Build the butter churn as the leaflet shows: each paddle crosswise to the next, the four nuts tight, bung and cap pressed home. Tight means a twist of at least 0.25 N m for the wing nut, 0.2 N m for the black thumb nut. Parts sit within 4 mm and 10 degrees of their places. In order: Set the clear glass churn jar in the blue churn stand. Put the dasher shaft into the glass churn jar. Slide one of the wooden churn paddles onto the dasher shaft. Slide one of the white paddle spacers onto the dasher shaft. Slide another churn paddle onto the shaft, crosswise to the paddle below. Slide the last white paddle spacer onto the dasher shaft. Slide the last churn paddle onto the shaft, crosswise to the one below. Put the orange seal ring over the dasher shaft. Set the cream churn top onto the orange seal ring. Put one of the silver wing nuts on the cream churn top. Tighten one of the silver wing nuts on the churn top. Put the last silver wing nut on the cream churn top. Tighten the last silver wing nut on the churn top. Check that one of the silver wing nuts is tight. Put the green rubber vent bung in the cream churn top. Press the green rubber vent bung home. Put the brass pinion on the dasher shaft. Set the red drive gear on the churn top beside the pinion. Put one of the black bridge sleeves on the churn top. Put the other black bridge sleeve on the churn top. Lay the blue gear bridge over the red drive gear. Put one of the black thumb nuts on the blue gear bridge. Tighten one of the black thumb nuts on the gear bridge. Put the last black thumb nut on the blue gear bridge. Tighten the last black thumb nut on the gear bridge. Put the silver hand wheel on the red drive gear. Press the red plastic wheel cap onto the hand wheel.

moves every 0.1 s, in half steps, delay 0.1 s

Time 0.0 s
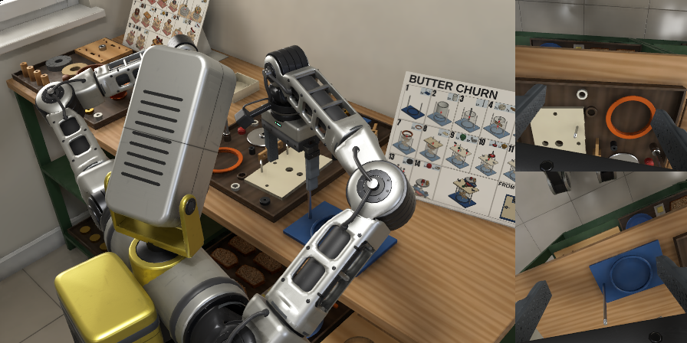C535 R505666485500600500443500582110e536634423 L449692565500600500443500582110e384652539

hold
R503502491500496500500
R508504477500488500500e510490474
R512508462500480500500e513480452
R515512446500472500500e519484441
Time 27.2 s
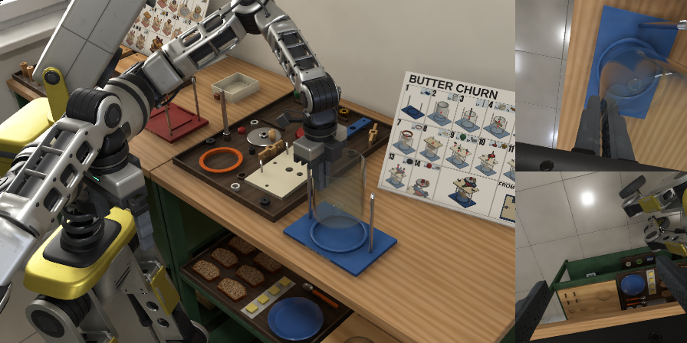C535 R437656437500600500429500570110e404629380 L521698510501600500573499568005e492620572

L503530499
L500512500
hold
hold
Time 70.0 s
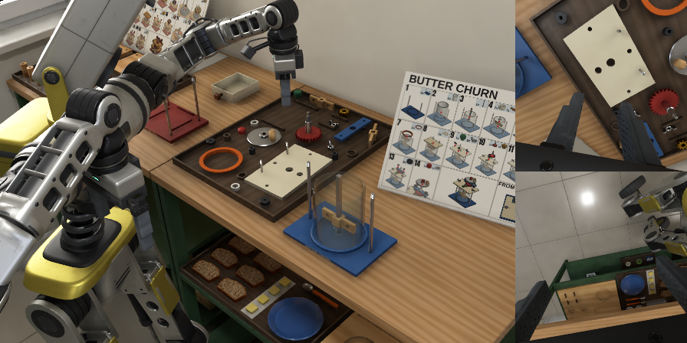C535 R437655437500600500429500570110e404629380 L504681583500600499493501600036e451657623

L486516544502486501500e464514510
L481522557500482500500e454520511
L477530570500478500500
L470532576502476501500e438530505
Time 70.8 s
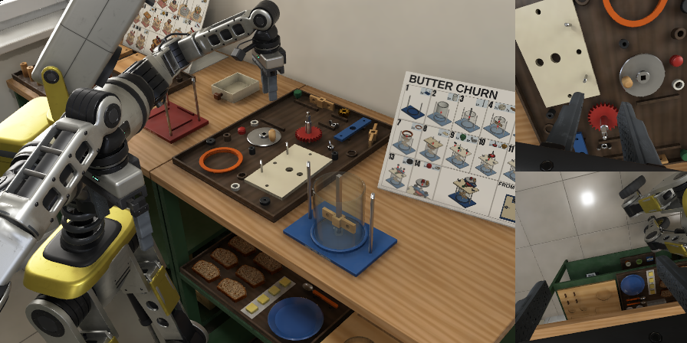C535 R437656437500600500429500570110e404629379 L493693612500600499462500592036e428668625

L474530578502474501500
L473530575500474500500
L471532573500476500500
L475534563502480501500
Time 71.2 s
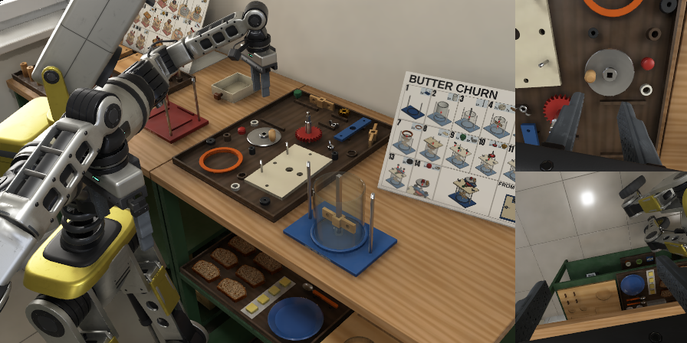C535 R437656437500600500429500570110e404628379 L487699629500600499444500583036e420672624

L481536553502484501500
L486540539500490500500
L491546531501494498500
L493550530503494499500
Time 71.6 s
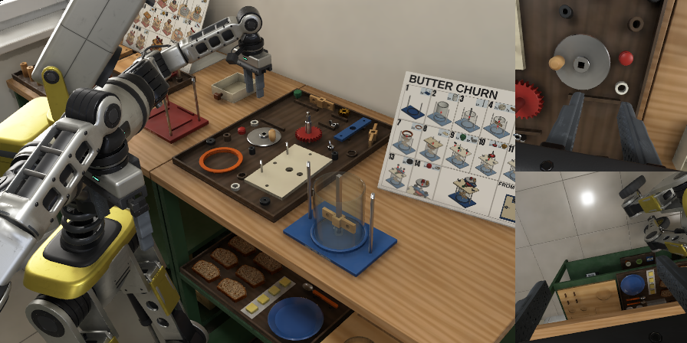C535 R437655437500600500429500570110e404628379 L483708640500600499436500577036e416675623

L493550531502494501500
L493548530500494500500
L491544524
L492534521500496500500
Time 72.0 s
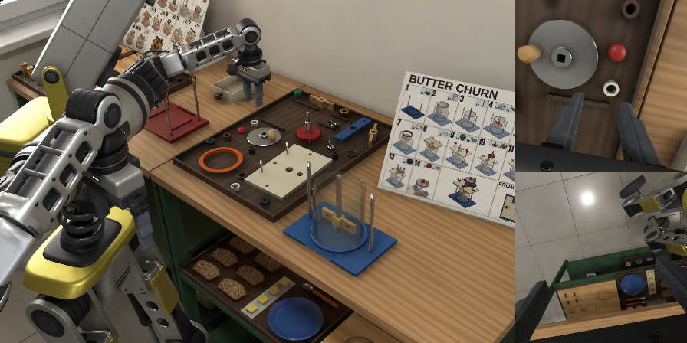C535 R437655437500600500429500570110e404628379 L482719647499600500433500574036e415677622

L494524517
L497514508
L499504502
hold
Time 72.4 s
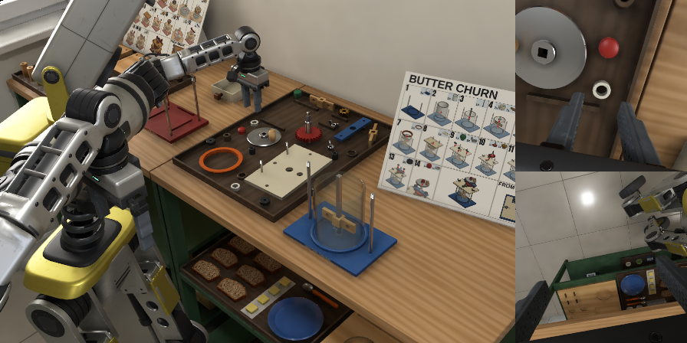C535 R437655437500600500429500570110e404628379 L480724649499600500431500573036e415678621

hold
hold
L500508500
L500516500
L499524502
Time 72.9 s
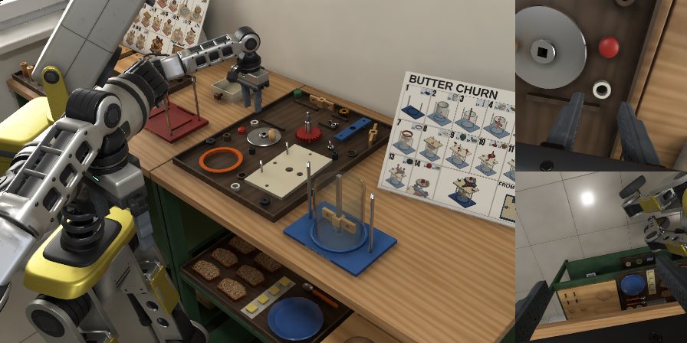C535 R437656437500600500429500570110e404628379 L481725649499600500432500573036e415678621

L499530504500498500500
L501532503e500518494
L502530501e503528491
L502526501
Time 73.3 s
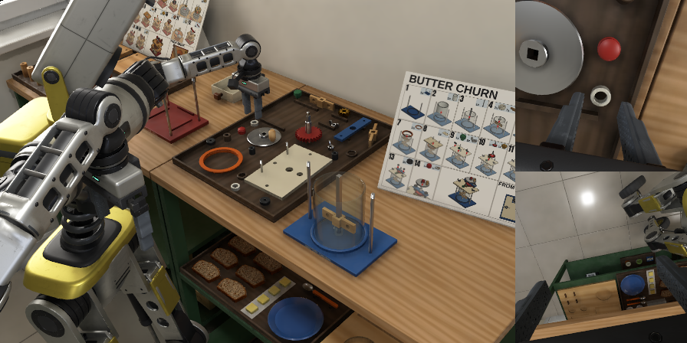C535 R437656437500600500429500570110e404629380 L481731650500600500431500572036e415682620

L500522500
L500518500
L500516500
L500512500
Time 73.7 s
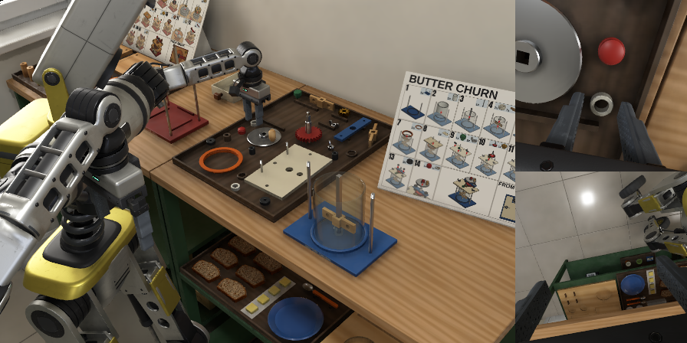C535 R437655437500600500429500570110e404629380 L481736650499600500431500572036e416684619

L500508500
hold
hold
hold
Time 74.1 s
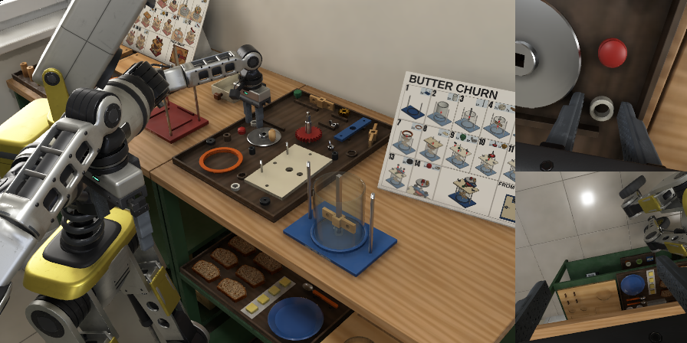C535 R437656437500600500429500570110e404629380 L481737650500600500431500572036e416684619

L500500500500500500464
hold
hold
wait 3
L500488500
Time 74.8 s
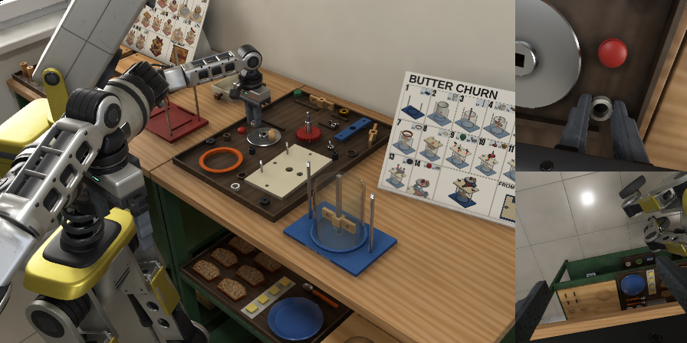C535 R437656437500600500429500570110e404629380 L481737650500600500431500572022e416684619

L500474500
L501460498
L502450494500502500500
L507446486500504500500
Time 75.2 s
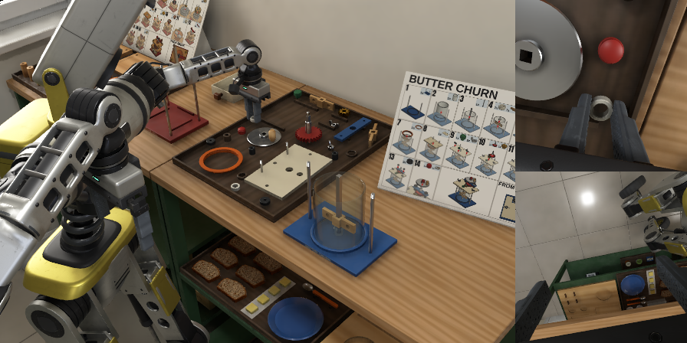C535 R437655437500600500429500570110e404629380 L481731650500600500431500572022e416682620

L514448473500506500500
L519452458500512500500
L524454447500518500500
L529454438500518500500
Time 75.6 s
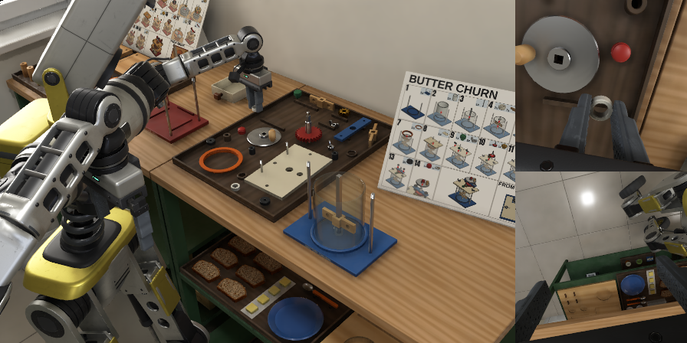C535 R437655437500600500429500570110e404629380 L484719642500600501437500577022e417680621

L531456433497518501500
L529456432497520501500
L528456436500520500500
L527456437500518500500e533478510
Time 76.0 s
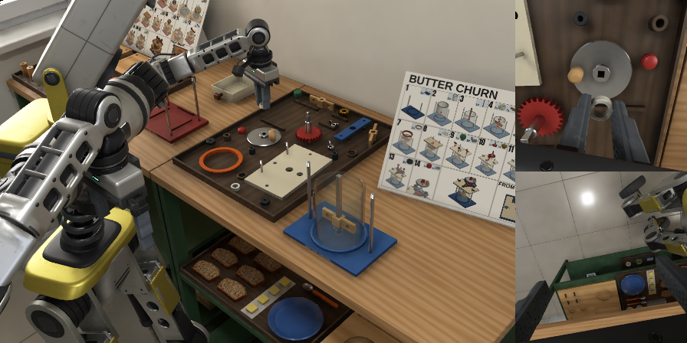C535 R437655437500600500429500570110e404629380 L491709628500600500449500586022e424678623

L530456436498518499500
L528458434498520499500
L527458431500520500500
L528462429500520500500
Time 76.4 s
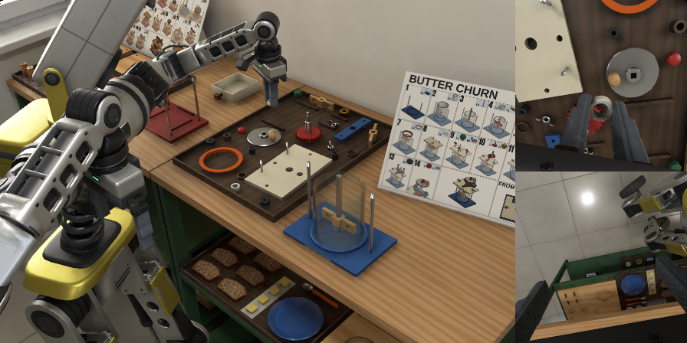C535 R437655437500600500429500570110e404629380 L497699613500600500462500593022e433672624

L528466429499520502500
L529474426497522501500
L531480422498524499500
L531484422498526499500
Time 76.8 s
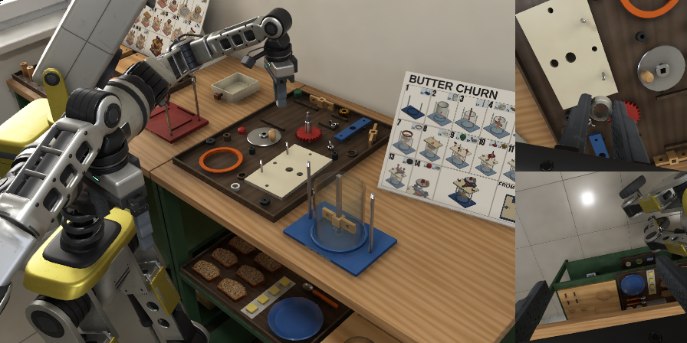C535 R437655437500600500429500570110e404629380 L503693596499600500478500598022e444663625

L530484424498526499500
L529482426498524499500
L529482426500524500500
L531480426500524500500
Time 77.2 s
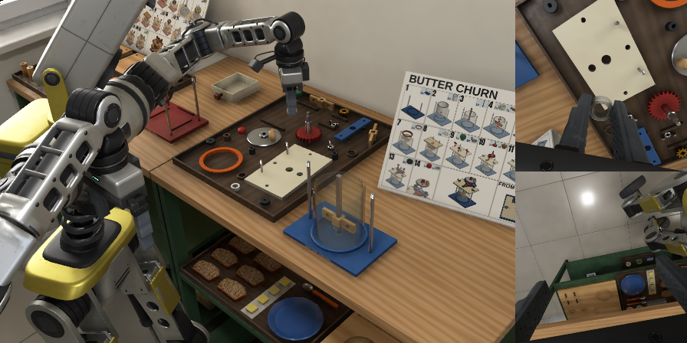C535 R437655437500600500429500570110e404629380 L510689580499600500497500600022e457650621

L533480427498524499500
L534480425498526499500
L533480421498526499500
L534482419498524499500
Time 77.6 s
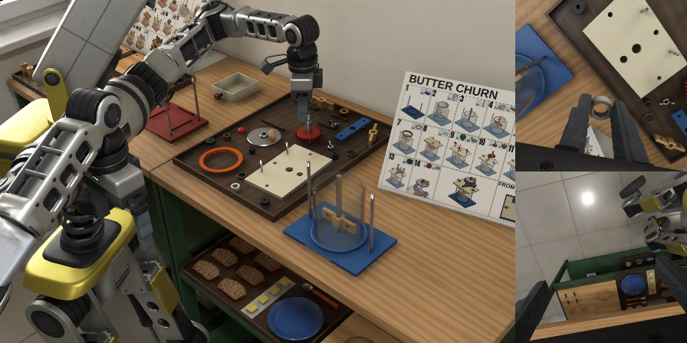C535 R437655437500600500429500570110e404629380 L517684563499600501517500599022e469636613

L535482421498524499500
L532482422499524497500
L529484426499524497500
L525490432500520500500
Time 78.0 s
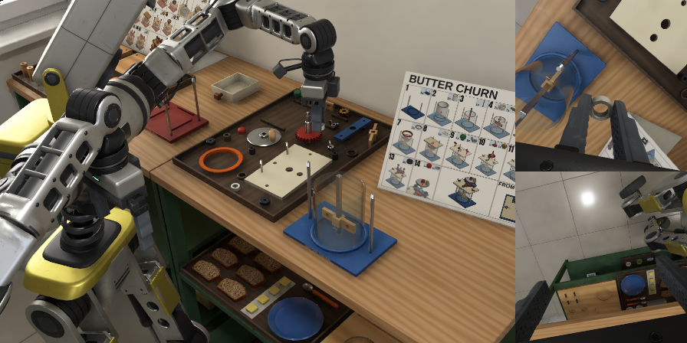C535 R437656437500600500429500570110e404629380 L524680545500600500535500594022e479625599

L519498441500514500500
L516502450498510499500e520474456
L511506457498508499500
L507508462500508500500
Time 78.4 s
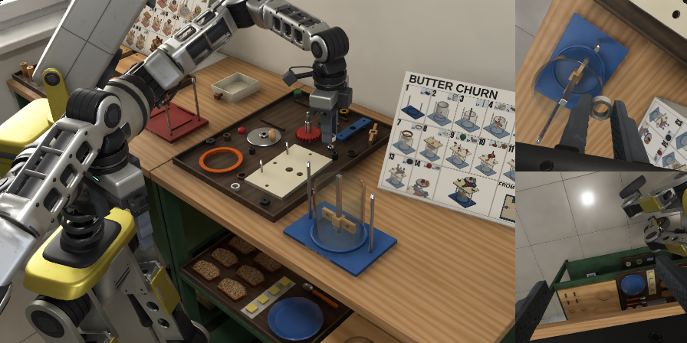C535 R437655437500600500429500570110e404629380 L528680532500600500545500590022e485620589

L505510463500508500500
L508510460500508500500
L509508458500508500500
L508508467
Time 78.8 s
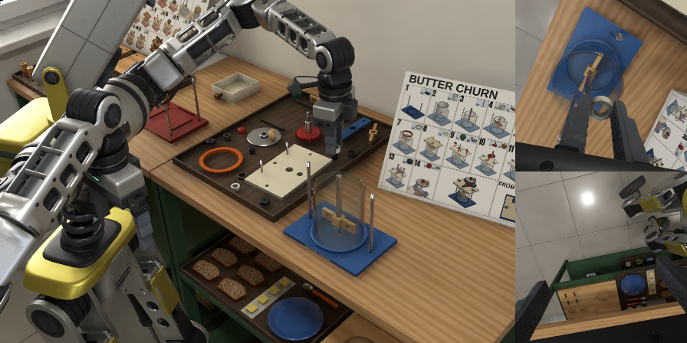C535 R437656437500600500429500570110e404629380 L529682524499600501550500587022e489620581

L506506479498504499500
hold
hold
L500500500
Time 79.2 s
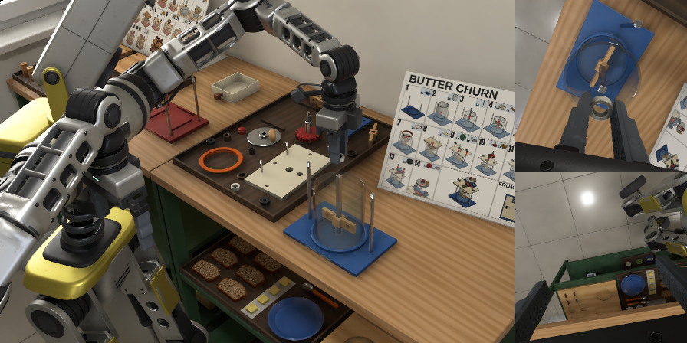C535 R437655437500600500429500570110e404629380 L530683520499600500552501585022e490620579

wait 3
L500504500
L499510502
L499518502
L499520502
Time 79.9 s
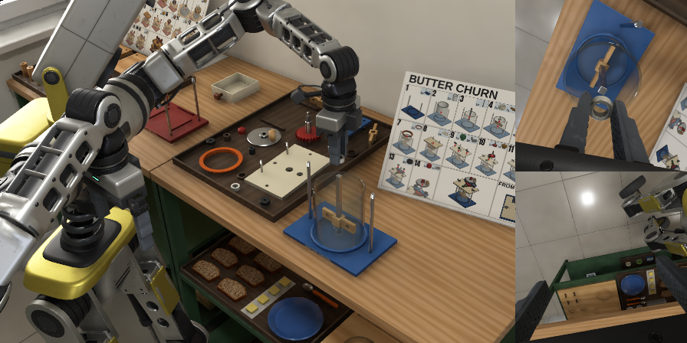C535 R437656437500600500429500570110e404629380 L530685520499600500552500585022e490621579

L499520502
L500520500
L502516501
L502512501
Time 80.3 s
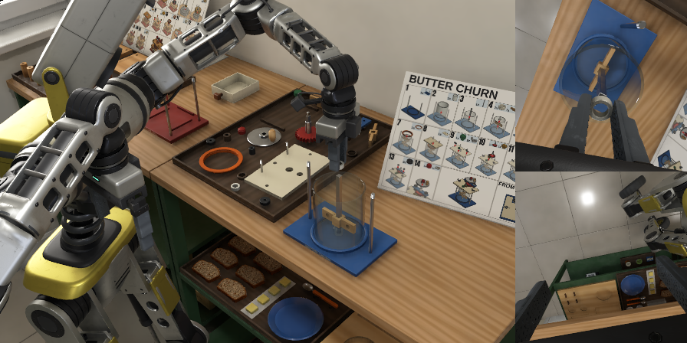C535 R437655437500600500429500570110e404629380 L530689520499600500552501585022e491622579

L500512500
L500512500
L500510500
L501506498
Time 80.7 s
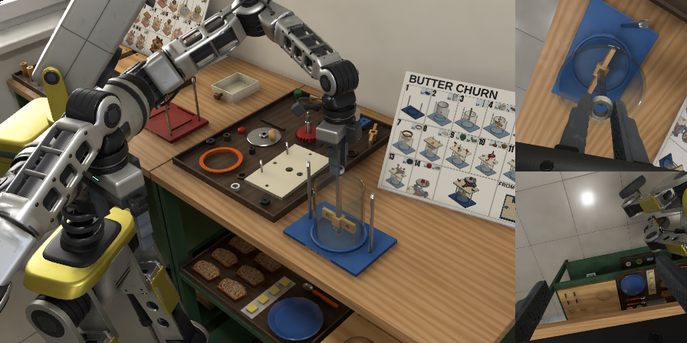C535 R437656437500600500429500570110e404629380 L531692520499600500552500585022e491623579

L500504500
hold
hold
hold
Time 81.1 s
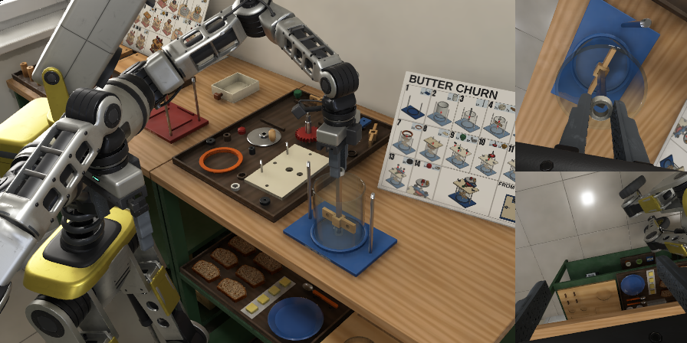C535 R437655437500600500429500570110e404629380 L531693520499600500552500585022e491623579

L499500497
L499502497
L498504499
L500506500
L501506503
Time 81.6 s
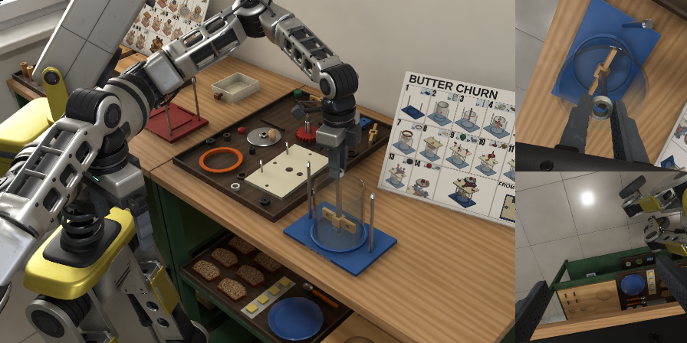C535 R437655437500600500429500570110e404629380 L530693520499600500552501585022e491623578

L501504503
L499504502
L497506501
L500506500
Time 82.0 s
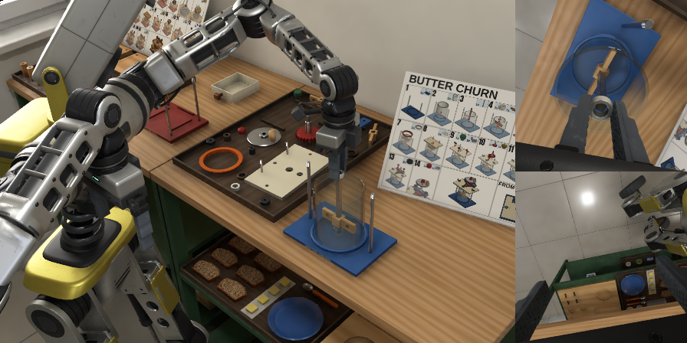C535 R437655437500600500429500570110e404629380 L530694520499600500552500585022e491624579

L500506500
L500506500
L500508500
L500510500
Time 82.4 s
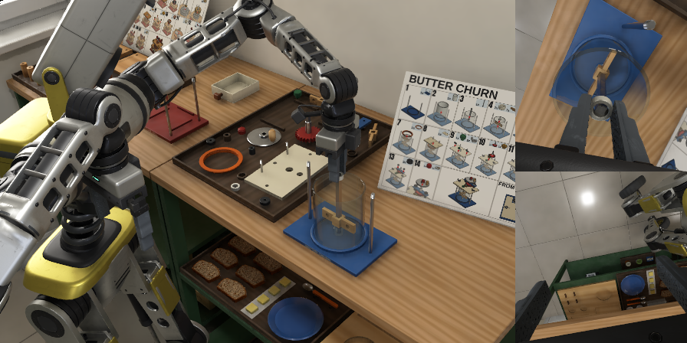C535 R437655437500600500429500570110e404629380 L530696520499600500552501585022e492624579

L500512500
L500512500
L499510497
L499510497
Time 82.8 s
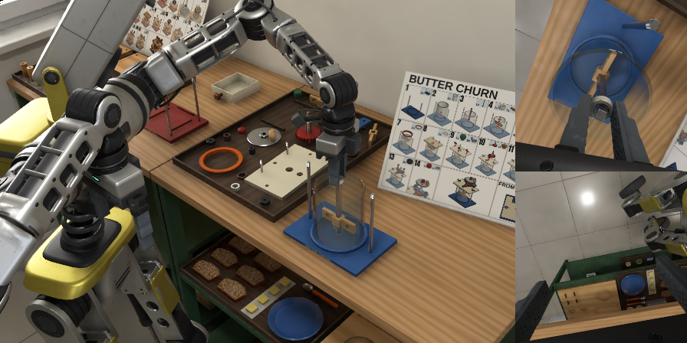C535 R437655437500600500429500570110e404629380 L530698520499600500552500585022e492625578

L500512500
L499510502
L499510502
L500510500
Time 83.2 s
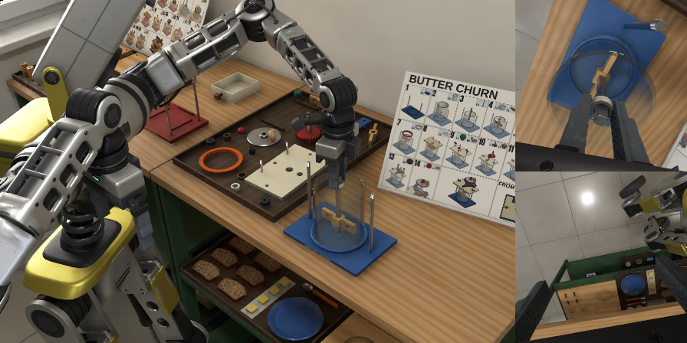C535 R437655437500600500429500570110e404629380 L530701520499600500552500585022e492626578

L500510500
L500512500
L500512500
L502512501
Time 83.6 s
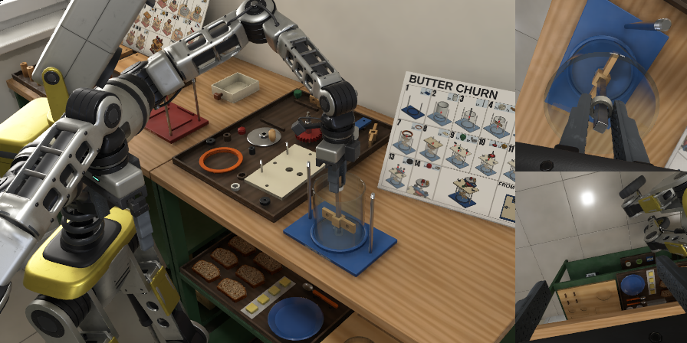C535 R437655437500600500429500570110e404629380 L530703520499600500552501585022e493627578

L501512503
L499512502
L500510500
L501510498
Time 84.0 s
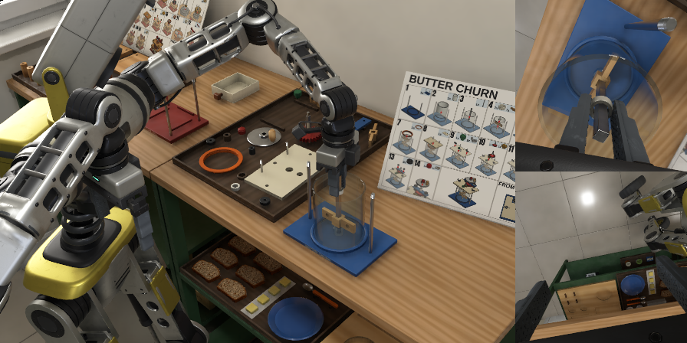C535 R437655437500600500429500570110e404629380 L530706520499600500552500585022e493628578

L501510498
L501510498
L500510500
L500510500
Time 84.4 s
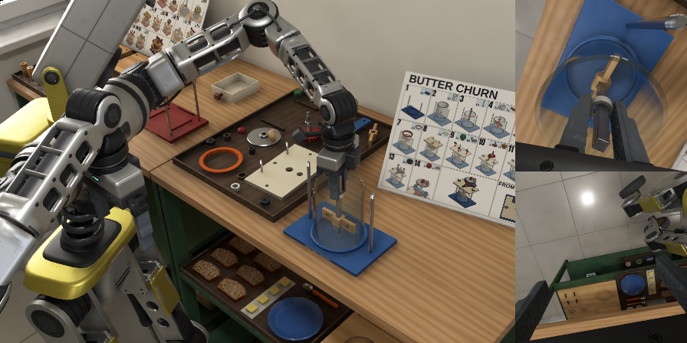C535 R437656437500600500429500570110e404629380 L530708520499600500552500585022e494629577

L500510500
L501512498
L501512498
L500510500
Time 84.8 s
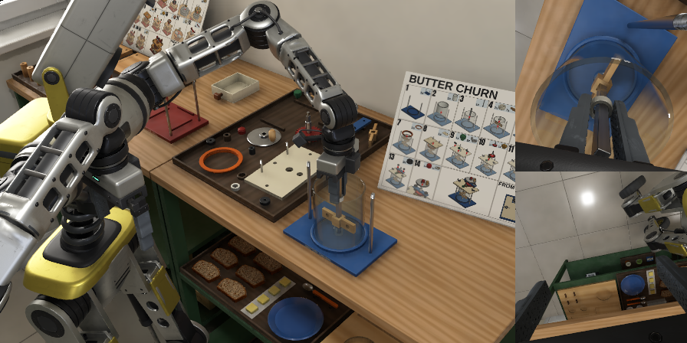C535 R437656437500600500429500570110e404629380 L530711520499600500552501585022e494630576

L499510502
L499512502
L500512500
L501508498e501496492
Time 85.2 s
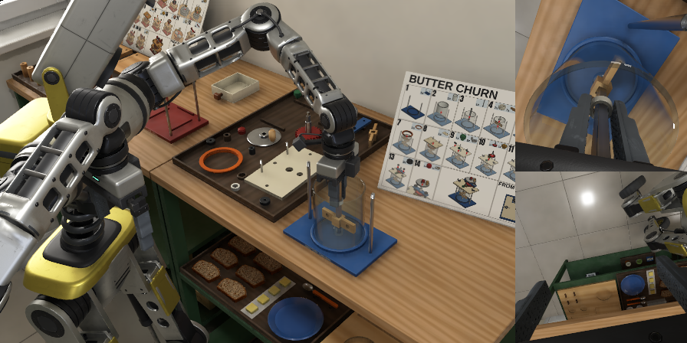C535 R437655437500600500429500570110e404629380 L530713520499600500552501585022e495631576

hold
hold
L499500502
hold
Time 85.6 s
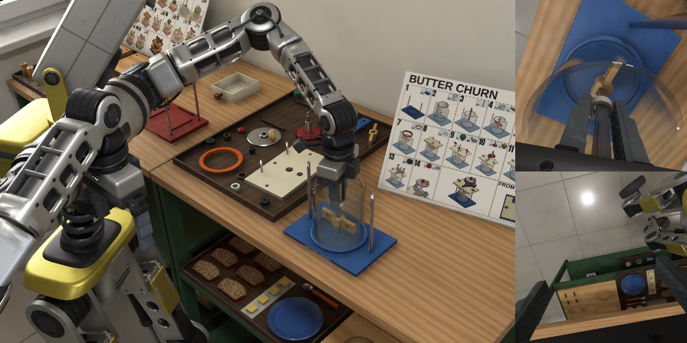C535 R437655437500600500429500570110e404629380 L530714520499600500552500585022e495630576

L500500500500500500515
L500500500500500500512
hold
hold
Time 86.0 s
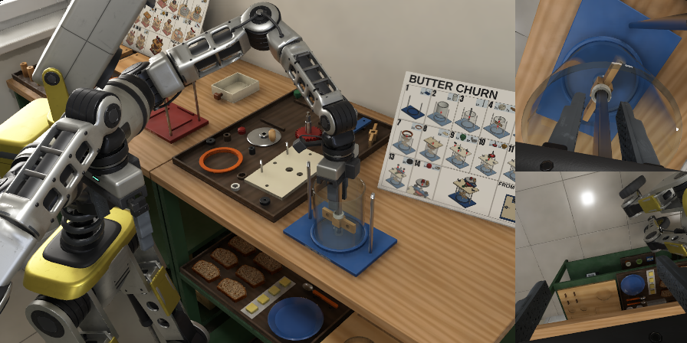C535 R437655437500600500429500570110e404629380 L530714520500600500552500585034e495630576

hold
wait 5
L500480500
L500458500500500500503
L500438500
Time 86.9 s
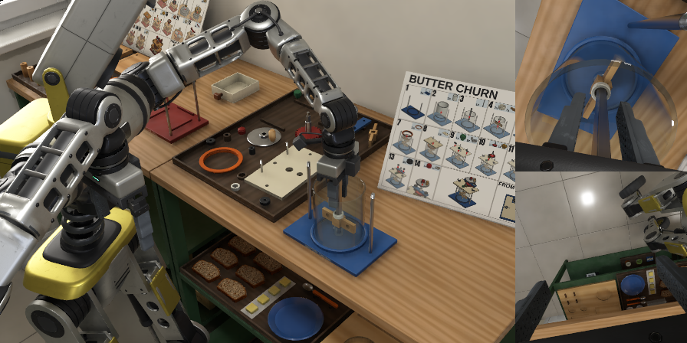C535 R437656437500600500429500570110e404629380 L530709520500600500552501585037e494628576

L499424502500500500494
L498422506
L496430511502498501500
L496446524501488498500
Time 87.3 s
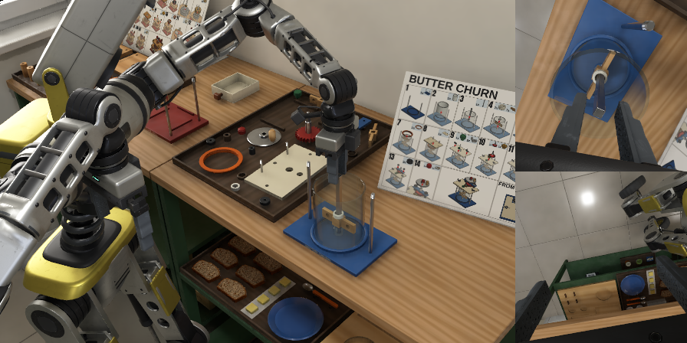C535 R437656437500600500429500570110e404629380 L530693521500600500552500586031e490621579

L497464537499476496500
L497478548499470497500
L497486554501468498500
L498492559501468496500
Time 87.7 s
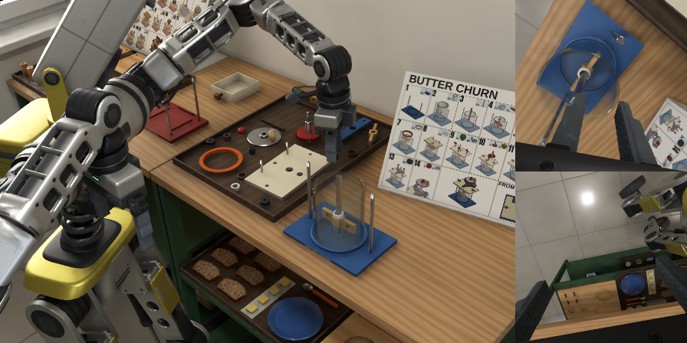C535 R437656437500600500429500570110e404629380 L529687531502600500532500595031e485619588

L498494559499468496500e473512550
L498492559499468496500
L497490556499468496500
L497490556499468496500
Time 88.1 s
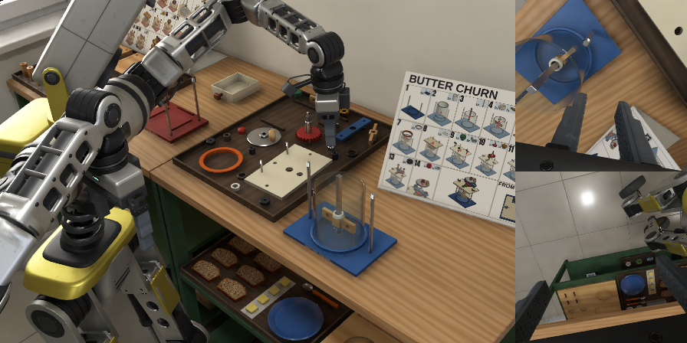C535 R437655437500600500429500570110e404629380 L529685544506600500508499600031e478621598

L498490559499468497500
L500492559501468496500
L505494557502468494500
L507500556504468495500
